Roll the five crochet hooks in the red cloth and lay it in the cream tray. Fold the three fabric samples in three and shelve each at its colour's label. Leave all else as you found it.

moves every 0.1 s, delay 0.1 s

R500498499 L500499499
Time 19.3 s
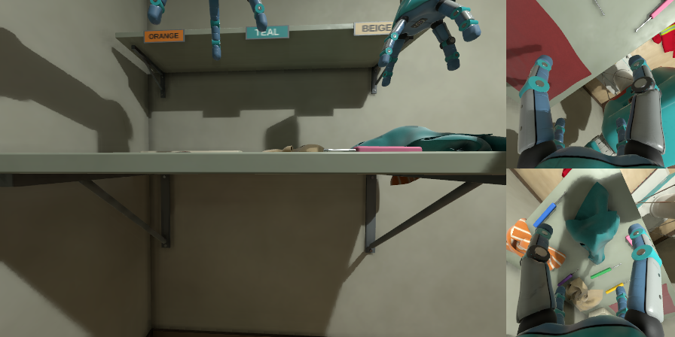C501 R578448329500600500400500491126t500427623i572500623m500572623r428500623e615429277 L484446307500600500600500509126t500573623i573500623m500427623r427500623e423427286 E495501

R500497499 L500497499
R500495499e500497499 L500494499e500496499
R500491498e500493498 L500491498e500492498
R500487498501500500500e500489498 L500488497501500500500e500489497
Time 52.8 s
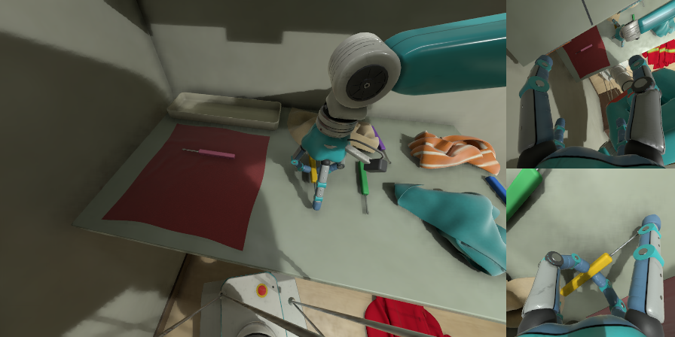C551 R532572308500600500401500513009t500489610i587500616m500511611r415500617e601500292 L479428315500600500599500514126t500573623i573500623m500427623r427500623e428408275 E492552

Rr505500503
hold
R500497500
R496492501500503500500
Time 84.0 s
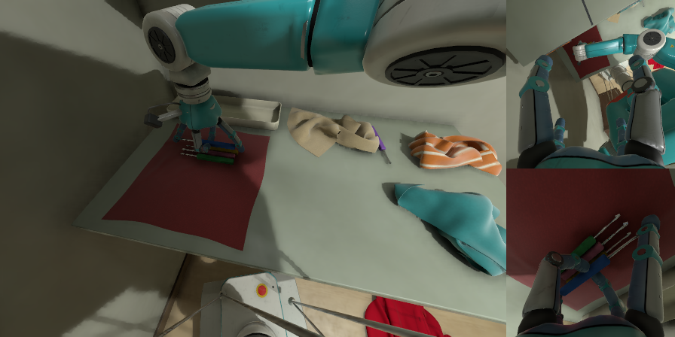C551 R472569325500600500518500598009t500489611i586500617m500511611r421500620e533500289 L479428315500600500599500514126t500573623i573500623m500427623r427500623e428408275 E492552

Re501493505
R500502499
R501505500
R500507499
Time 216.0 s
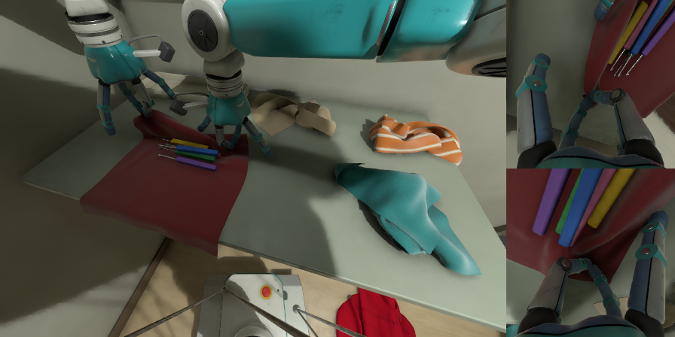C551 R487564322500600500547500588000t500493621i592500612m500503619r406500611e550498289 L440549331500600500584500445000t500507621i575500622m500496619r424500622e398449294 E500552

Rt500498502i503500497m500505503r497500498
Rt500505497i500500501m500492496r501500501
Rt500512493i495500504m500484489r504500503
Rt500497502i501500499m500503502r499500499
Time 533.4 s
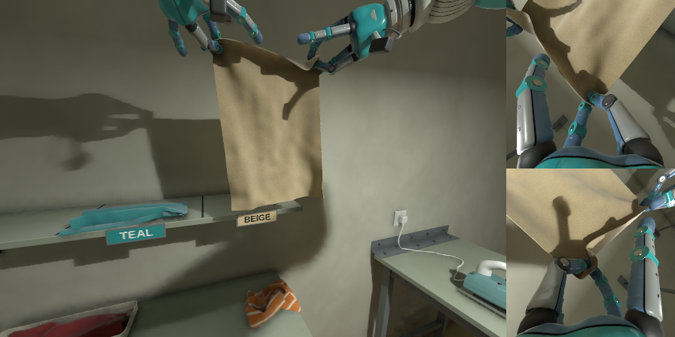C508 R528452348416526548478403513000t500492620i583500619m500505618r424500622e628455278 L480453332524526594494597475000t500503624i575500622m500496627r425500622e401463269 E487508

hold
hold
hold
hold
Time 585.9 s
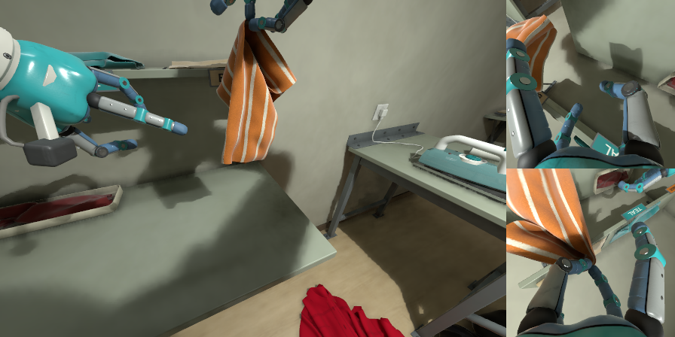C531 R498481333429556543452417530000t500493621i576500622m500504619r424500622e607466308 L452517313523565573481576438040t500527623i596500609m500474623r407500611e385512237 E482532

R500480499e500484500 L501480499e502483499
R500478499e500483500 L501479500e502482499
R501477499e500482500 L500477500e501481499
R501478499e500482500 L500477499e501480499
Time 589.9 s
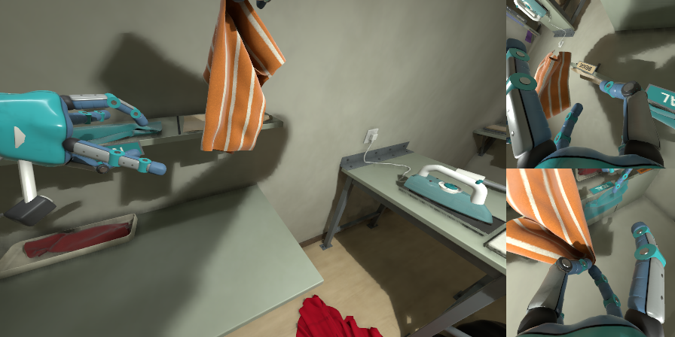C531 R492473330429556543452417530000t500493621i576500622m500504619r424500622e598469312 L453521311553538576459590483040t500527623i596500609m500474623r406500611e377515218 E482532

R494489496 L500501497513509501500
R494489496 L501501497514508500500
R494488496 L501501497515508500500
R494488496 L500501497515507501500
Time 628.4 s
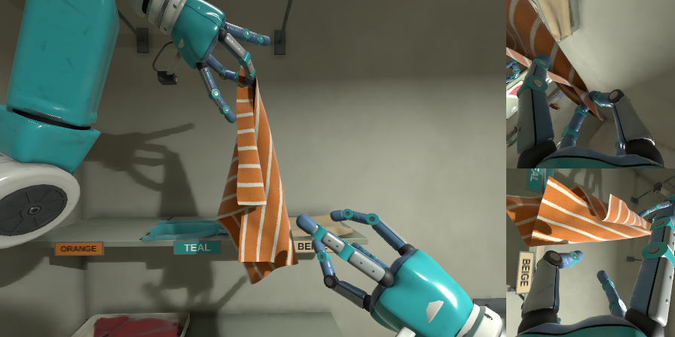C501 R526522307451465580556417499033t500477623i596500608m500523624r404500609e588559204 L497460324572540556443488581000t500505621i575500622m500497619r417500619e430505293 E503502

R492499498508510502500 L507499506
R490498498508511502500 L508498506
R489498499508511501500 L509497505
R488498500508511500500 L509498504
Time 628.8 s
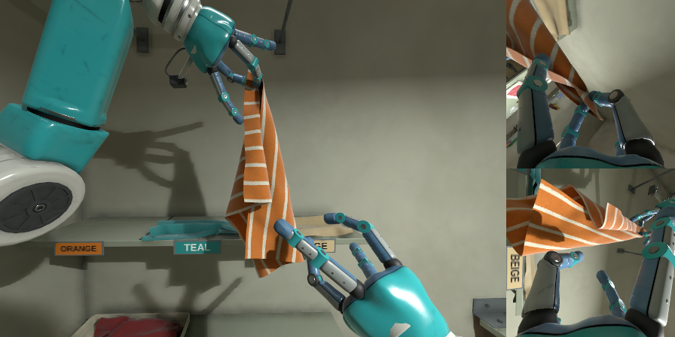C502 R523522306465454582557420479031t500478623i596500608m500522623r404500609e576561200 L500460327572540556443489582000t500505621i575500622m500497619r417500619e431504293 E503502

R489499500507510500500 L509498504
R493498499505506500500 L506498503
R498498499502502500500e501500503
Re507500505
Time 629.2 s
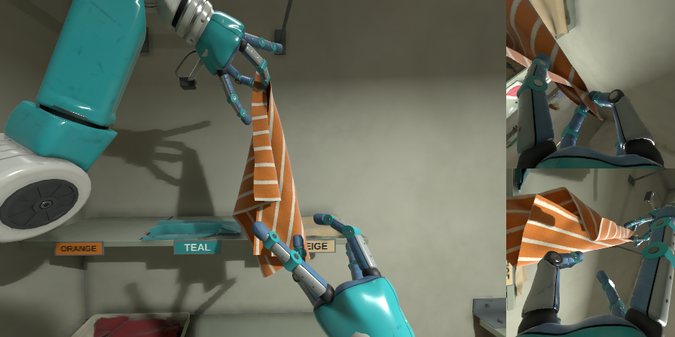C502 R519522306475447581553422466031t500478623i596500608m500522623r404500609e565561199 L503460329572540556443488581000t500505621i575500622m500497619r417500619e433503293 E503502

R496498500502504500500t500503499i499500501m500496499r501500501 L504498500
R490498499505509500500t500501500i499500500m500500501r500500499 L508498502
R486497499508511500500t500503499i499500501m500496499r501500500e479498506 L510498503
R486497499508511500500t500499501i501500499m500501501r499500499 L512498503
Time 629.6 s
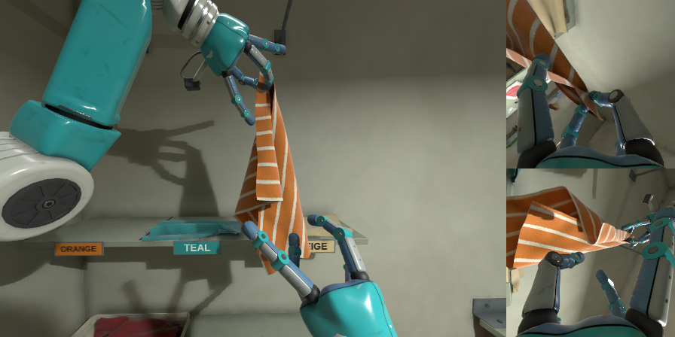C502 R517522306482443580550424457028t500479623i595500609m500521623r405500609e562561200 L506460330572540556443489581000t500505621i575500622m500497619r417500619e434503293 E503502

R489497499507509500500i501500499 L511498502
R492497499505506500500r499500500 L508498501
R495497499503503500500t500499500i501500499
Ri502500498
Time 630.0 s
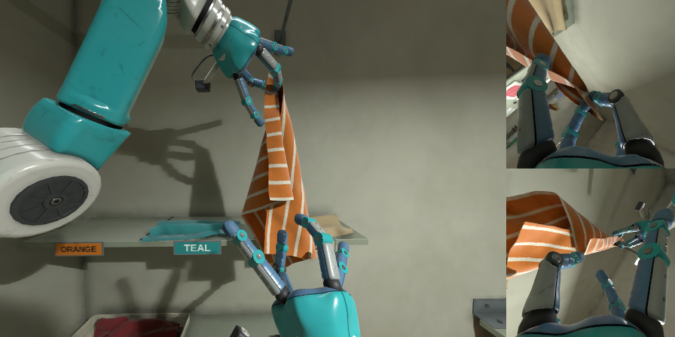C502 R513521306491436576544429445029t500478623i594500611m500521623r403500608e555560204 L510460331572540556443489581000t500505621i575500622m500497619r417500619e437502293 E503502

Ri502500498
Ri503500497
hold
Ri503500497 L500498499
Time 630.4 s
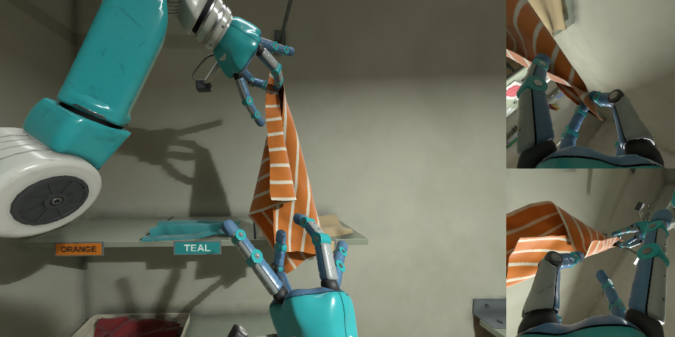C502 R512521306492435576544429445030t500478623i594500611m500521623r404500609e555560204 L510460331572540556443488581000t500505621i575500622m500497619r417500619e437502293 E503502

Ri503500497
hold
hold
hold
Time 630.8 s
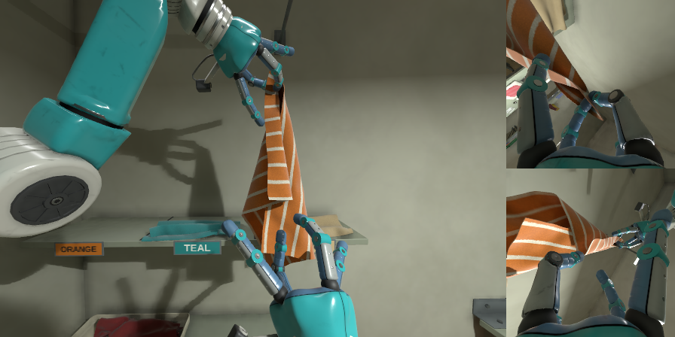C502 R512521306491435576544429445030t500478623i594500611m500521623r404500609e555560204 L510460331572540556443489581000t500505621i575500622m500497619r417500619e437502293 E503502

hold
hold
hold
hold
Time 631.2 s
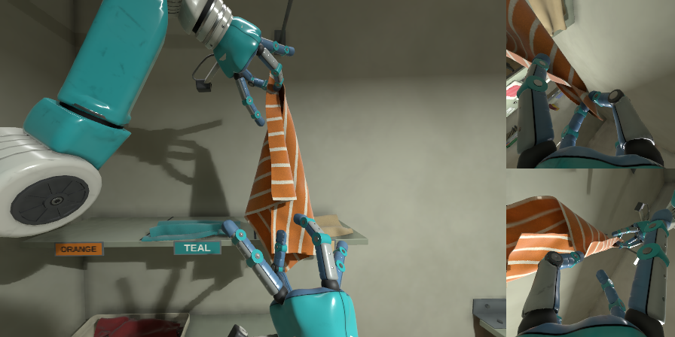C502 R512521306491435576544429445030t500478623i594500611m500521623r404500609e555560204 L510460331572540556443488581000t500505621i575500622m500497619r417500619e437502293 E503502

hold
hold
hold
hold
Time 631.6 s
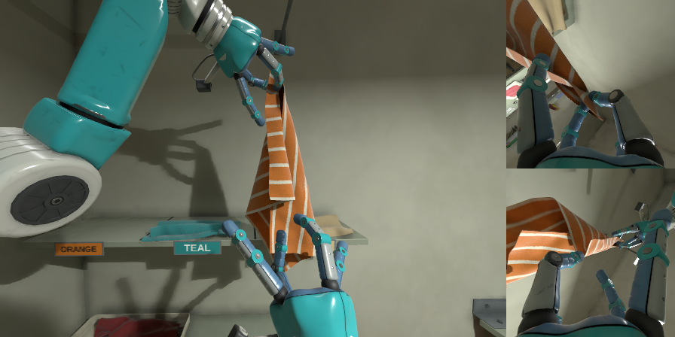C502 R512521306491435576544429445030t500478623i594500611m500521623r404500609e555560204 L510460331572540556443489581000t500505621i575500622m500497619r417500619e437502293 E503502

hold
hold
hold
hold
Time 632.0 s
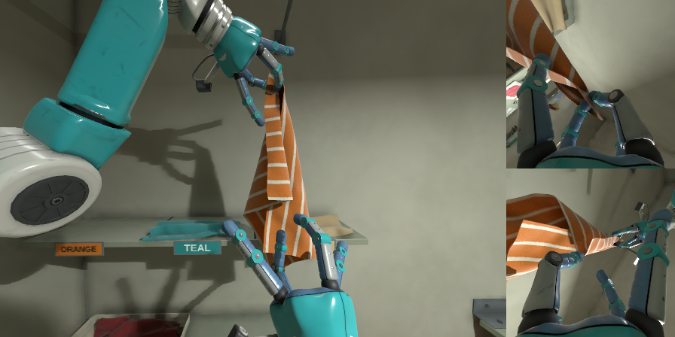C502 R512521306491435576544429445030t500478623i594500611m500521623r404500609e555560204 L510460331572540556443489581000t500505621i575500622m500497619r417500619e437502293 E503502

hold
hold
hold
hold
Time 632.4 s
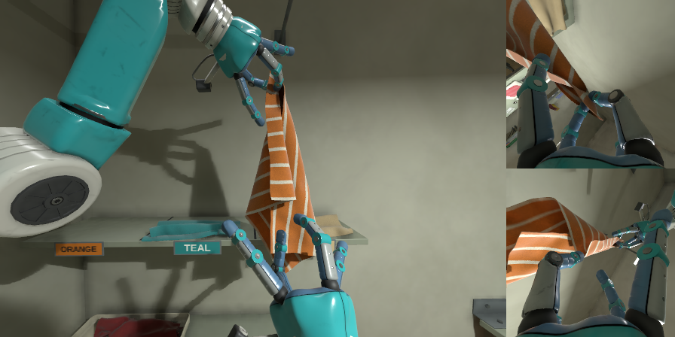C502 R512521306491435576544429445030t500478623i594500611m500521623r404500609e555560204 L510460331572540556443489581000t500505621i575500622m500497619r417500619e437502293 E503502

hold
hold
hold
hold
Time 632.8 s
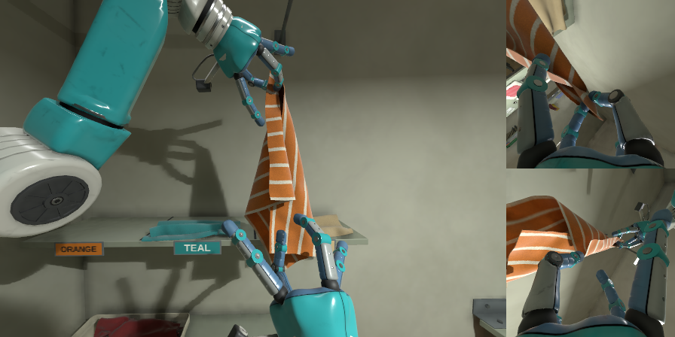C502 R512521306491435576544429445030t500478623i594500611m500521623r404500609e555560204 L510460331572540556443489581000t500505621i575500622m500497619r417500619e437502293 E503502

hold
hold
R499498500
R499497503
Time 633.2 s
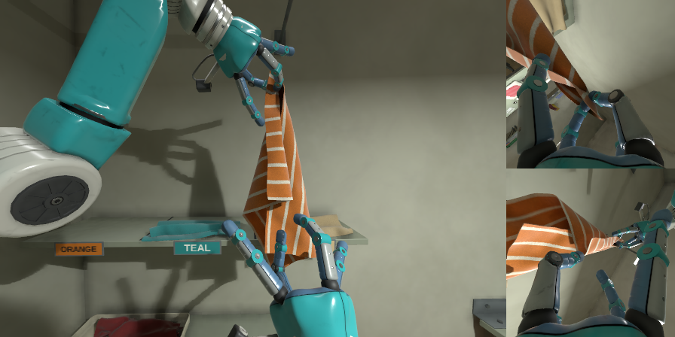C502 R512521306491435576544429445030t500478623i594500611m500521623r404500609e555560204 L510460331572540556443489581000t500505621i575500622m500497619r417500619e437502293 E503502

R499496506
R498494509
R498492512e499500513
R499491512e502500515
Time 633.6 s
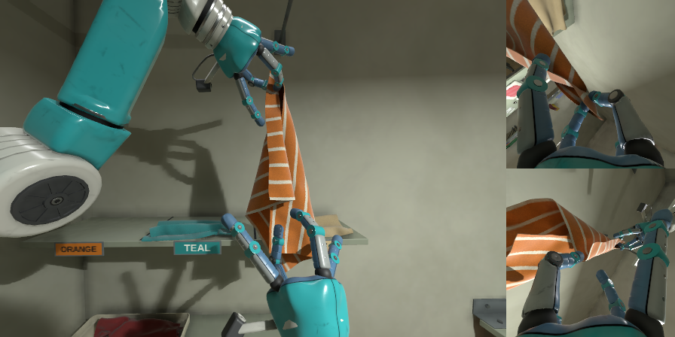C502 R512520309492435576544429444030t500478623i594500611m500521623r404500609e553560206 L510460331572540556443488581000t500505621i575500622m500497619r417500619e437502293 E503502

R499489512e501500514
R499488511e500500513
R498486509e500499513
R498485507e499498511
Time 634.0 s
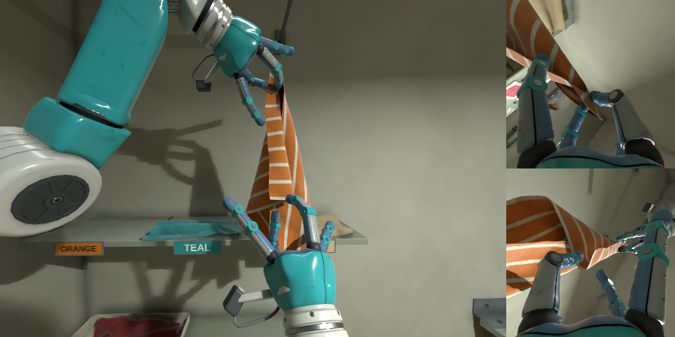C502 R511516315491435576544429445030t500478623i594500611m500521623r404500609e554560213 L510460331572540556443488581000t500505621i575500622m500497619r417500619e437501293 E503502

R499485506e499499509
R500486504e500499507
R500489502e501500505
Re501500502
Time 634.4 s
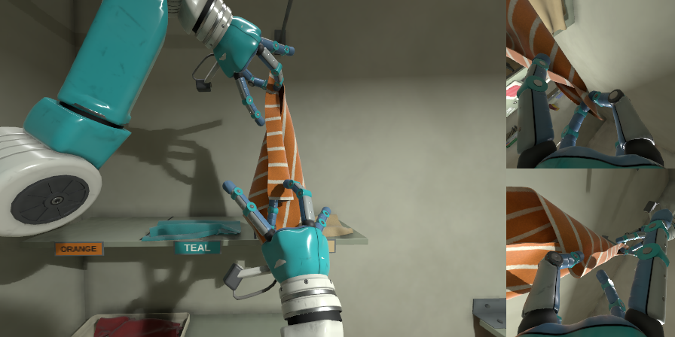C502 R511510318492435576544429445030t500478623i594500611m500521623r404500609e554560217 L510460331572540556443489581000t500505621i575500622m500497619r417500619e437502293 E503502

R500497499
hold
hold
hold
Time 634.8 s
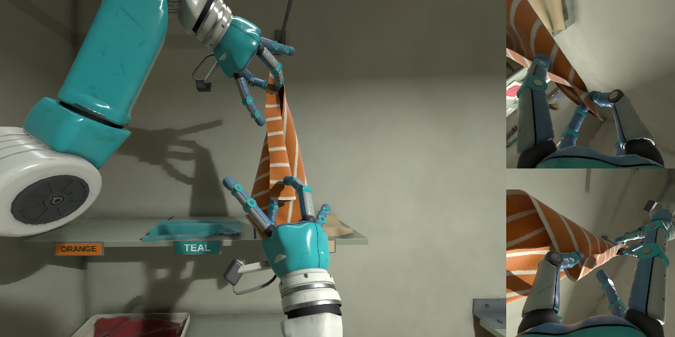C502 R511509318491435576544429445030t500478623i594500611m500521623r404500609e554559218 L510460331572540556443488581000t500505621i575500622m500497619r417500619e437501293 E503502

hold
R500499499t500505500i503500498m500495500
R501499499t500509500
Rt500506500m500494500
Rt500505500m500494500
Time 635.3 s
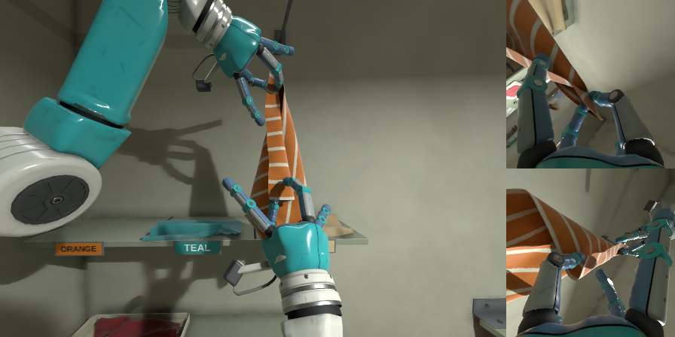C502 R511510318491435576544429445024t500482623i595500610m500519624r404500609e554559218 L510460331572540556443489581000t500505621i575500622m500497619r417500619e437501293 E503502

Rt500501499m500498499
Rt500508496i498500501m500488494r501500501
Rt500502500i501500500m500497500r500500499
Rt500508496i498500501m500487493r501500501
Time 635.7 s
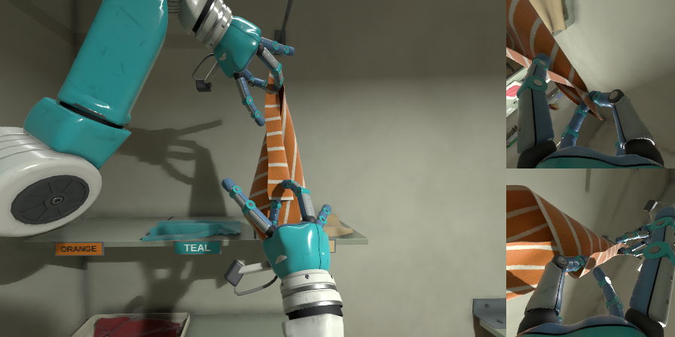C502 R511510318491435576544429445013t500487622i596500609m500513622r404500609e554559218 L510460331572540556443489581000t500505621i575500622m500497619r417500619e437501293 E503502

Rt500515491i497500503m500478485r503500502
Rt500523482i495500504m500468471r505500504
Rt500521484i495500504m500471474r506500505
Ri495500504r505500504
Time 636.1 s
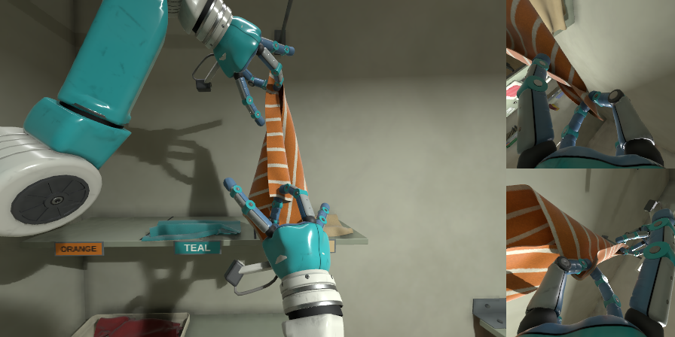C502 R511510318491435576544429445000t500493620i593500611m500504618r408500612e554559218 L510460331572540556443489581000t500505621i575500622m500497619r417500619e437501293 E503502

Ri495500504r505500504
Ri494500504r505500503
Ri494500504
Ri494500504
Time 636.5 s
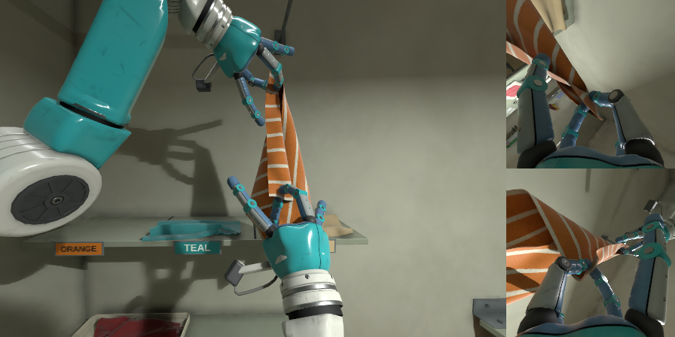C502 R511510318491435576544429445000t500493620i587500616m500504618r413500616e554559218 L510460331572540556443489581000t500505621i575500622m500497619r417500619e437501293 E503502

Ri494500503r504500503
Ri494500503r506500503
Rr505500503
Ri495500502r501500500
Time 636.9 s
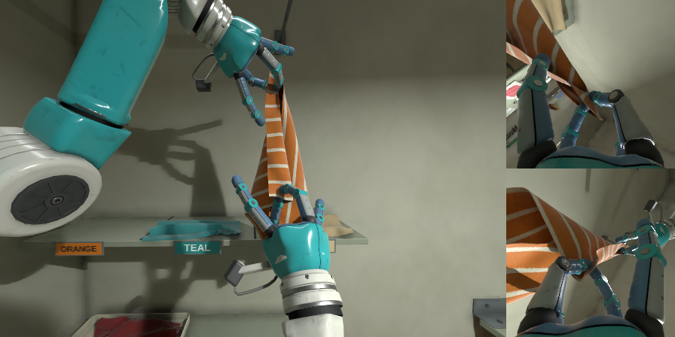C502 R511510318491435576544429445000t500493620i580500620m500504618r417500619e554559218 L510460331572540556443489581000t500505621i575500622m500497619r417500619e437501293 E503502

Rr501500501
Rr502500501
hold
Rr500500499
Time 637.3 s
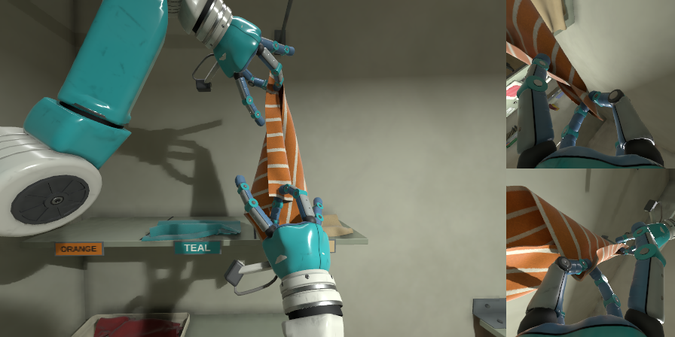C502 R511510318491435576544429445000t500493620i575500622m500504618r421500621e554559218 L510460331572540556443489581000t500505621i575500622m500497619r417500619e437501293 E503502

Rr500500499
Rr501500500
Rr503500501
hold
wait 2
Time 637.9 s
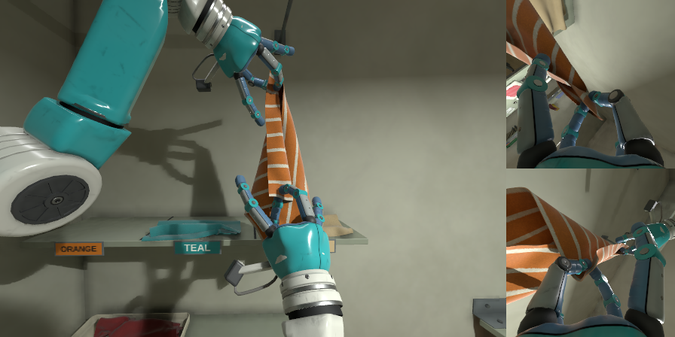C502 R511510318491435576544429445000t500493620i575500622m500504618r424500621e554559218 L510460331572540556443489581000t500505621i575500622m500497619r417500619e437501293 E503502

hold
hold
hold
hold
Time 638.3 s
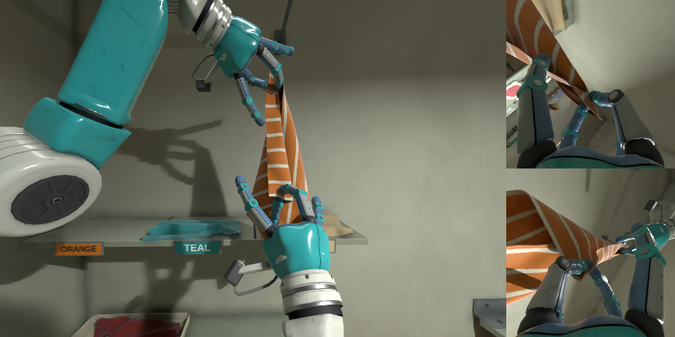C502 R511510318491435576544429445000t500493620i575500622m500504618r424500621e554559218 L510460331572540556443489581000t500505621i575500622m500497619r417500619e437501293 E503502

hold
hold
R503498500498498499500 L499498498499499499500
R507497501496495499500 L498498498498498498500
R513495501494491499500 L497498499497497497500
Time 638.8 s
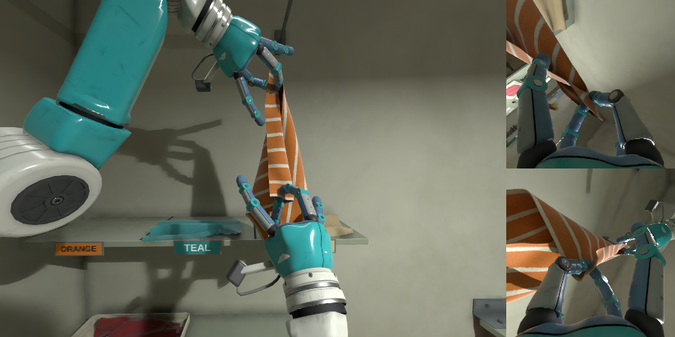C502 R512510318489437577544428447000t500493620i575500622m500504618r424500621e554560217 L510460331572540556442490581000t500505621i575500622m500497619r417500619e437502293 E503502

R516493502492488498500 L495497499496496497500
R516493502492487497500t500521483 L494497499496494496500
R515492502493486497500 L493497499495494495500
R516491502494486496500 L493497499494493494500
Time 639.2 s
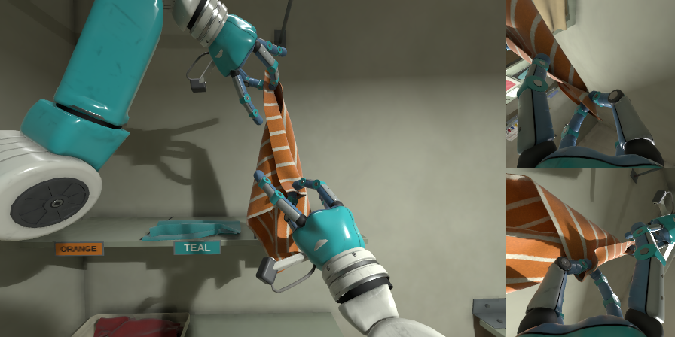C502 R518508319473447580550421464000t500493620i575500622m500504618r424500621e561561215 L507460331570540559436498577000t500505621i575500622m500497619r417500619e437502293 E503502

R515489503494487494500 L493497499494492494500
R514488503493489492500 L492497498494492494500
R513487503493491491500 L491496498493492493500e506504498
R511487502493492489500 L491496498493492492500
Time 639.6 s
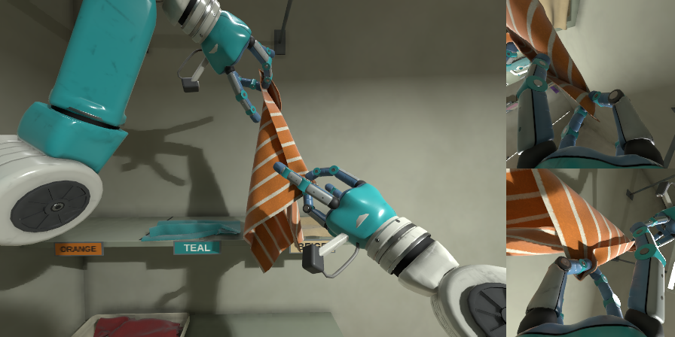C502 R524504321454458578547414481000t500493620i575500622m500504618r424500621e570561219 L504459331567539563428511569000t500505621i575500622m500497619r417500619e438504293 E503502

R510487502492492489500 L493496498494492493500
R509488503492492489500e510494523 L493496498495492493500
R508488503493492489500 L493496498495493493500
R507486502493491489500 L493497498495493493500
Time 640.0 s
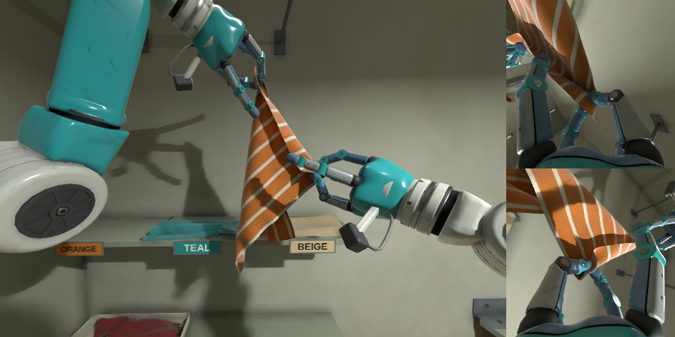C502 R528500322439476575533406496000t500493620i575500622m500503618r424500621e574559227 L500458330563537568423526558000t500505620i575500622m500497619r417500619e440505292 E503502

R507485503493491489500 L493497497495492492500
R507484503493490490500 L492497497494491491500
R506483503494490491500 L491496497494491491500
R505483503495491492500 L491496497494491490500
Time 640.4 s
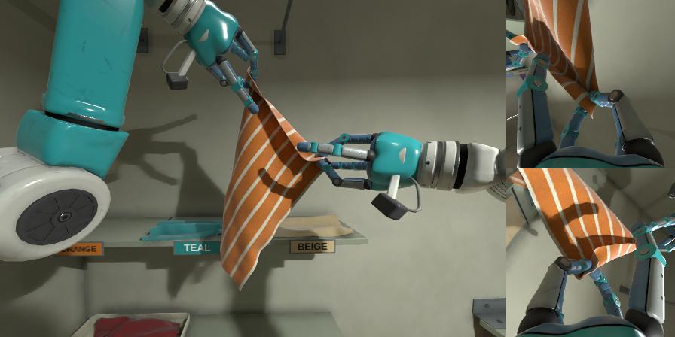C502 R531494324426494567518402510000t500492620i575500622m500503618r424500621e586552241 L497458330559536572421540546000t500505620i575500622m500497619r417500619e441507291 E503502

R504482503497492493500 L491496498493491489500
R503481502498495494500 L492496497493491489500
R502481501499497495500 L492496497494491489500
R501483501500498496500 L492496497494491489500
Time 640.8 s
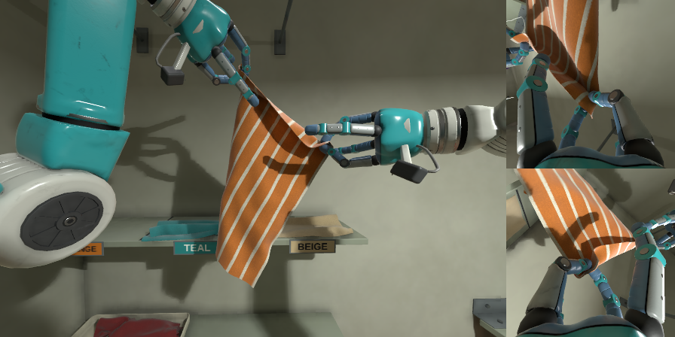C502 R532487325420505560506401516000t500492620i575500622m500503618r424500621e595543252 L493457329555534576423556530000t500505620i575500622m500497619r417500619e444508290 E503502

R501483501500499496500 L492496496494492489500
R501483501499500495500 L493496497494492488500
R500482501499500494500e503482517 L494497497494492488500
R500482501500500493500e503482517 L494496497494492488500
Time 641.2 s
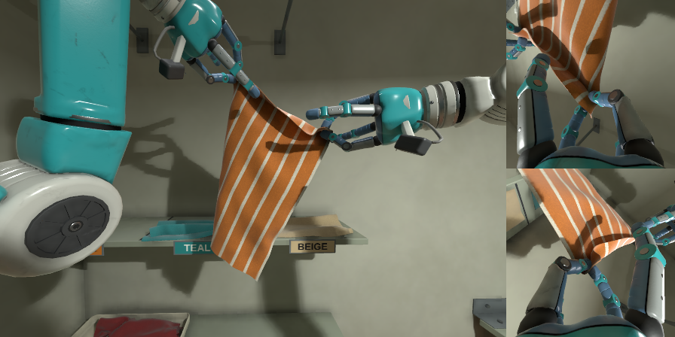C502 R532481326420511558499401517000t500492620i575500622m500503618r424500621e598535259 L490456329551532580432572515000t500505620i575500622m500497619r417500619e447509289 E503502

R500482500500501493500 L493496497494492488500
R500482500499502494500m500474476 L493496497494492488500
R500481499499502494500 L493496498495492488500e512502495
R499480499499502493500 L493496498495492488500e512502495
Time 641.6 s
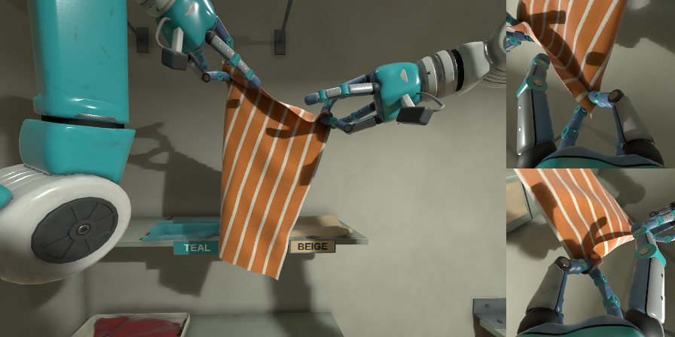C502 R533474327422519560490402518000t500492620i575500622m500503618r424500621e599527266 L487455328547530583445584500000t500505620i575500622m500497619r417500619e450510288 E503502

R498479498499503493500 L493496498495491488500
R497478498499504495500 L492495498495491488500
R496477498500506496500 L492495498496492488500
R496476497500508496500 L493495498496493488500
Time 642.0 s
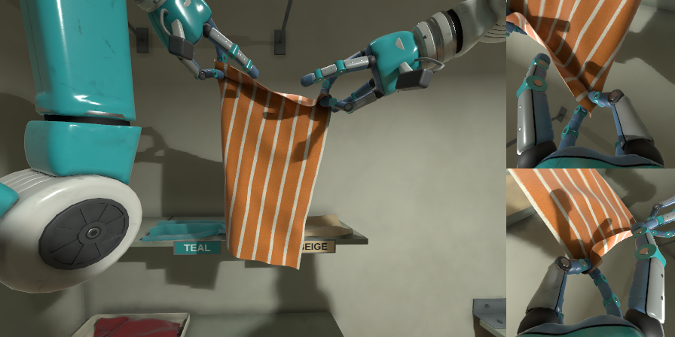C502 R532466327427527563482404520000t500492620i575500622m500503618r424500621e600516273 L483454328541529586462592488000t500505620i575500622m500497619r417500619e455510286 E503502

R495476497500509497500 L493495498496493488500
R495476497501511499500 L493495498497493489500
R495477497502511500500 L493496499497494490500
R496481497501509500500 L494496499498495492500
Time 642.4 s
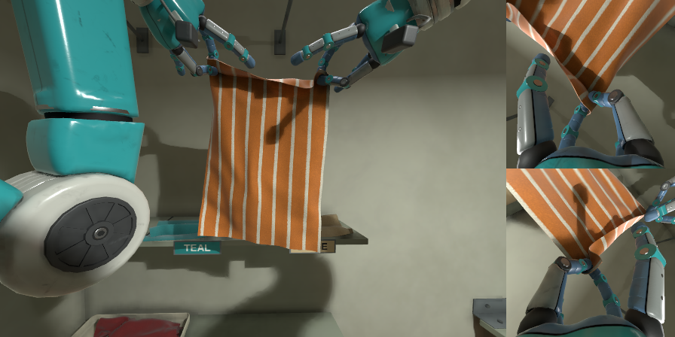C502 R530456326439528574482404522000t500493620i575500622m500503618r424500621e599504279 L480453328537526589480596480000t500505620i575500622m500497619r417500619e458510285 E503502

R497487498501506500500 L496497498499496495500e496499502
R498492498501503500500 L498497498499498498500
L499498499
hold
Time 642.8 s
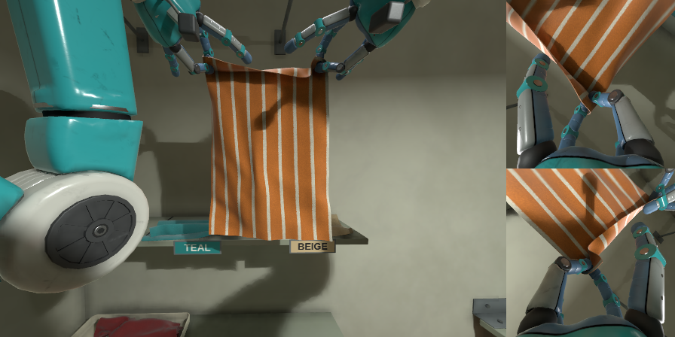C502 R529452326444527578484404522000t500493620i575500622m500503618r424500621e597498282 L478452328535526590487596477000t500505620i575500622m500497619r417500619e457510285 E503502

hold
hold
hold
hold
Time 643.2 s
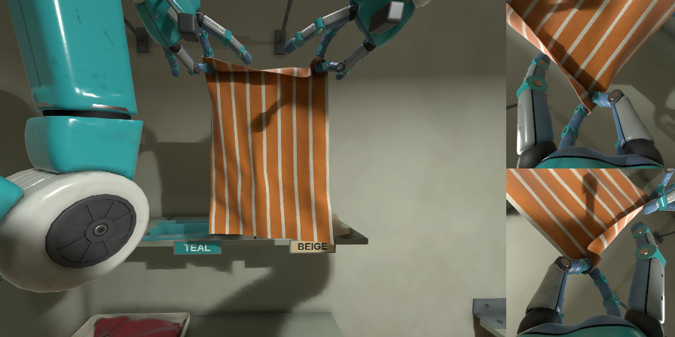C502 R529452326444527578484404522000t500493620i575500622m500503618r424500621e597498282 L478452328535526590487596477000t500505620i575500622m500497619r417500619e457510285 E503502

hold
L500498499500500499500
hold
hold
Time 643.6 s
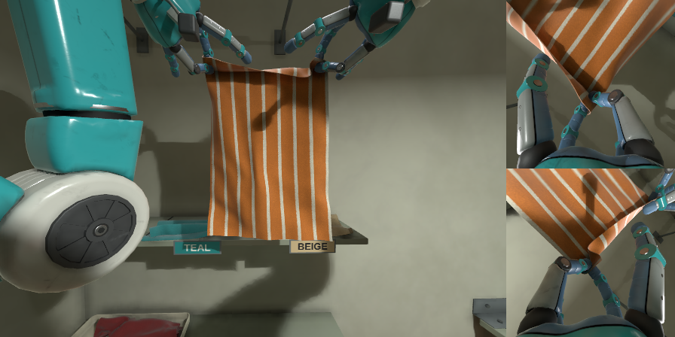C502 R529452326444527578484404522000t500493620i575500622m500503618r424500621e596498282 L478452328535526590488597477000t500505620i575500622m500497619r417500619e457510285 E503502

L500498498
hold
hold
hold
